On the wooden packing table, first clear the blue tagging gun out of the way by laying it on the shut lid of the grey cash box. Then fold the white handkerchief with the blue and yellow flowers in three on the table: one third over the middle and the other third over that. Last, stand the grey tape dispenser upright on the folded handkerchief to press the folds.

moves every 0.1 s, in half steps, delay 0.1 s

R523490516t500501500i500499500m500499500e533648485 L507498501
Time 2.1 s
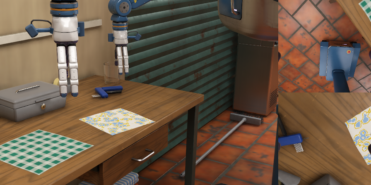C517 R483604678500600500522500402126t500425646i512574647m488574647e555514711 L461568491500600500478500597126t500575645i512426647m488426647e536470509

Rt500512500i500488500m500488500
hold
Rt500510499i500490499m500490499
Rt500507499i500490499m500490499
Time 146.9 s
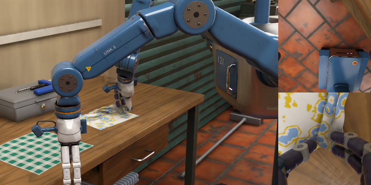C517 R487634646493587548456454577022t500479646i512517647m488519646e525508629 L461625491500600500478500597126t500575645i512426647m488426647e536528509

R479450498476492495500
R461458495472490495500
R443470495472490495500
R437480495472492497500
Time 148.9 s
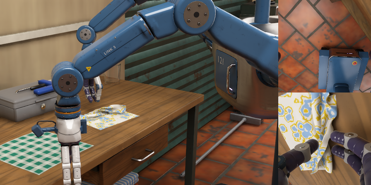C517 R461626644516595474449531580016t500484645i512516646m488517646e523522669 L461625491500600500478500597126t500575645i512426647m488426647e536528508

R496516515469506479500t500500501i500499500
R498516514471504480500m500499500
R500522511473502484500
R506526504476502486500
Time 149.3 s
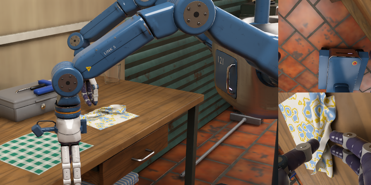C517 R459631647529582450459558571014t500484646i512515647m488515647e514538670 L461625491500600500478500597126t500575645i512426647m488426647e536528508

R511524500483502490500
R513518494488502492500t500500499
R515510489
R518502486
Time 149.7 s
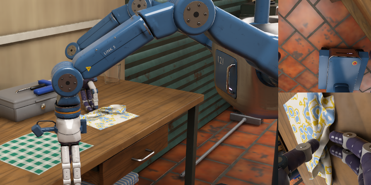C517 R460635645534574442463567564014t500484645i512515647m488515647e510544669 L461625491500600500478500597126t500575645i512426647m488426647e536528508

R518496486
R517496488
R512496493
hold
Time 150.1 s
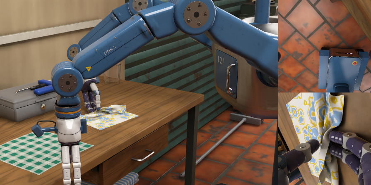C517 R462635642533575442463567564014t500484645i512515647m488515647e511542669 L461625491500600500478500597126t500575645i512426647m488426647e536528509

hold
hold
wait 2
R505498502
hold
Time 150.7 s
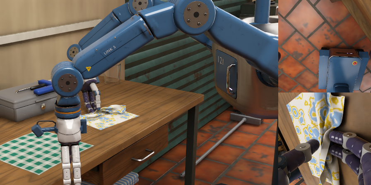C517 R462635641533575442463567565014t500484645i512515647m488515647e511542668 L461625491500600500478500597126t500575645i512426647m488426647e536528509

hold
hold
Rt500504500i500495500m500495500
hold
Rt500504500i500495500m500495500
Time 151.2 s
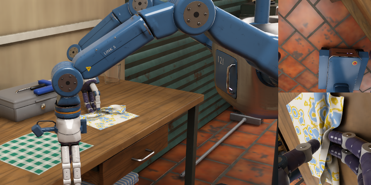C517 R462635641533575442463567565010t500486645i512513647m488513647e511542668 L461625491500600500478500597126t500575645i512426647m488426647e536528508

Rt500504500i500495500m500495500
Rt500504500i500495500m500495500
Rt500504500i500495500m500495500
Rt500504500i500495500m500495500
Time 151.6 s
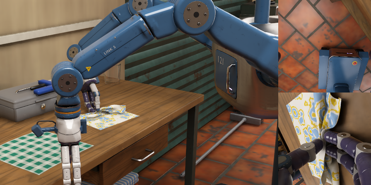C517 R462635641533575442463567565000t500491645i512507647m488507647e511542668 L461625491500600500478500597126t500575645i512426647m488426647e536528508

Rt500504501i500495500m500495500
Rt500504501i500495500m500495500
Rt500506500
Rt500505498i500497499m500495498
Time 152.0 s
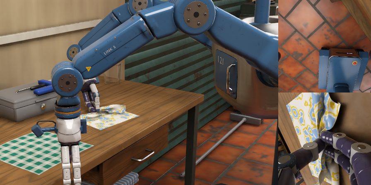C517 R462635641533575442463567565000t500493647i512502647m488505648e511542668 L461625491500600500478500597126t500575645i512426647m488426647e536528508

Rt500509496i500494497m500491496
Rt500511494i500492496m500489495
hold
hold
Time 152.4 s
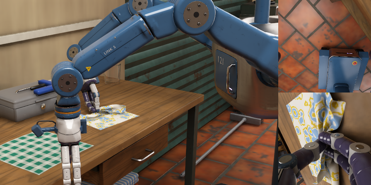C517 R462635641533575442463567565000t500495646i512499646m488504648e511542668 L461625491500600500478500597126t500575645i512426647m488426647e536528508

hold
Rt500509496
hold
hold
hold
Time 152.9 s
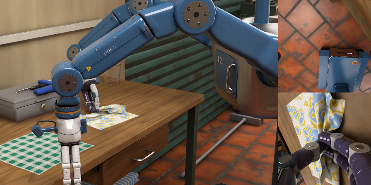C517 R462635641533575442463567565000t500495646i512499646m488504648e511542668 L461625491500600500478500597126t500575645i512426647m488426647e536528508

hold
hold
hold
hold
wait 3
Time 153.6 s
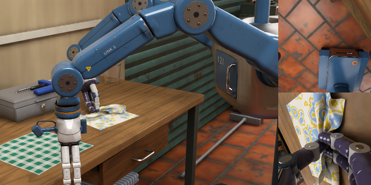C517 R462635641533575442463567565000t500495646i512499646m488503648e511542668 L461625491500600500478500597126t500575645i512426647m488426647e536528508

hold
hold
hold
hold
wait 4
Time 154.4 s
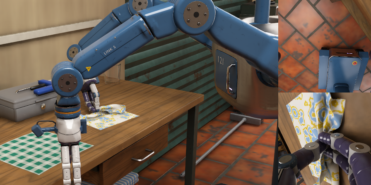C517 R462635641533575442463567565000t500495646i512499646m488503648e511542668 L461625491500600500478500597126t500575645i512426647m488426647e536528508

hold
hold
hold
hold
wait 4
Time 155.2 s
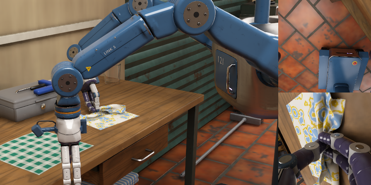C517 R462635641533575442463567565000t500495646i512499646m488503648e511542668 L461625491500600500478500597126t500575645i512426647m488426647e536528508

R502482504509496505500
R495470504518490512500
R492466501522488514500
R492472501523488516500
